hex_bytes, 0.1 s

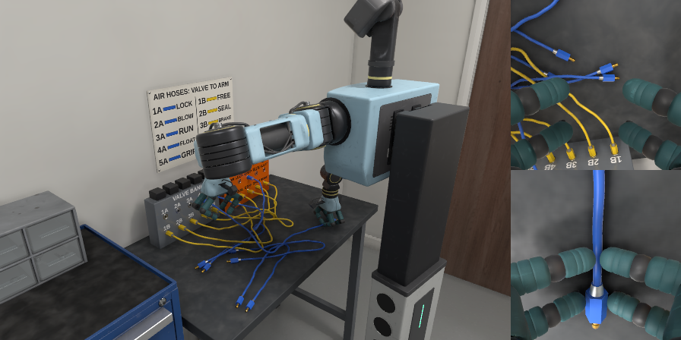R 269 735 1235, -1 100 0, -45 0 89, 2, tips 19 -8 111, 19 10 110, -19 16 109, -19 -16 109. L -117 519 934, 0 100 0, -78 1 -63, 33, tips 19 25 110, 19 -25 110, -19 -25 110, -19 25 109. Base. Camera 1549, -1 37 93, 100 2 0

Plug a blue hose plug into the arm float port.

7FF8047F3800800800FFF80083C7CB8007AE7B18007A97B98008557B8800800800800800800B31800800800800800800800800800800800800800800800
